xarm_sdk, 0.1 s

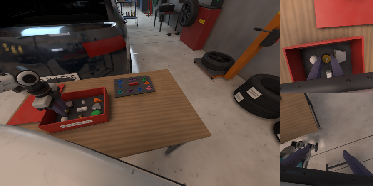R 337 -380 333, 0 0 -100, 0 -100 0, 128. L 283 513 35, 0 0 -100, 87 50 0, 29. Base. Head 17 49. Camera 144 23 520, 62 19 -76, 30 -96 0
right.set_servo_cartesian([336.6, -380.1, 333.2, 180.0, 0.0, 0.0])
right.set_gripper_position(850)
left.set_servo_cartesian([282.8, 513.0, 35.0, -180.0, -0.2, 119.8])
left.set_gripper_position(191)
base.move(0.0, 0.0, 0.0)
head.move(17.2, 49.3)

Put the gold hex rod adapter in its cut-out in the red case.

right.set_servo_cartesian([336.6, -380.0, 333.2, 180.0, 0.0, 0.0])
left.set_servo_cartesian([282.9, 513.6, 32.3, -180.0, -0.2, 119.8])
left.set_gripper_position(290)
head.move(17.1, 49.3)
